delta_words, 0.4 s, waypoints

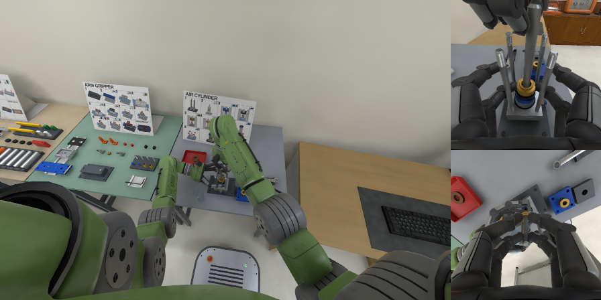R -6 645 374, 0 100 0, 80 0 -60, 5, tips 18 -11 146, 18 10 146, -18 10 147, -18 -11 147. L -20 728 359, 96 26 -14, -14 0 -99, 73, tips 18 44 147, 18 -44 147, -18 -21 147, -18 22 147. Base. Camera 827, 0 81 59, 100 0 0

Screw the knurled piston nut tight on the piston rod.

R left 6 up 1 away 3 ccw 20 open 1t500500501i500500500m500496499r500505498 L right 0 open 1t500500500i500500500m500499500r500495499 B500500500
